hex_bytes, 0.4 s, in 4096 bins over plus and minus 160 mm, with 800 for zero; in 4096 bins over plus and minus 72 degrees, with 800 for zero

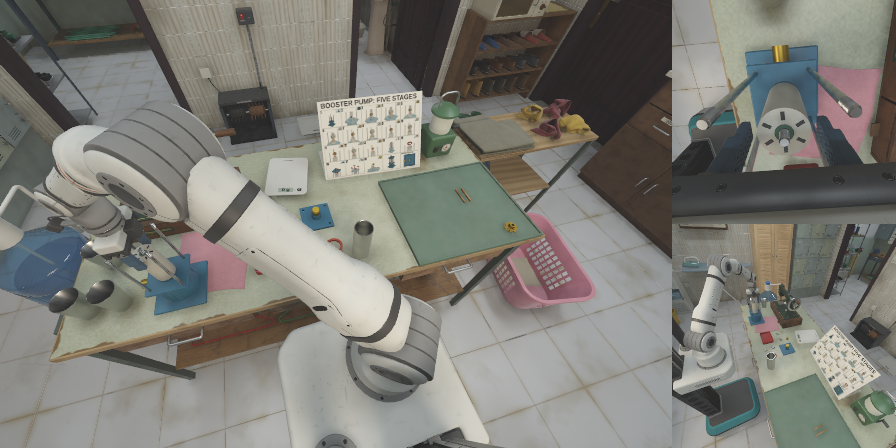R -485 581 329, 0 100 0, -26 0 97, 66. Base. Camera 801, 0 81 58, 100 0 0

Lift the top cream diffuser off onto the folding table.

80180284580080080066C800800800
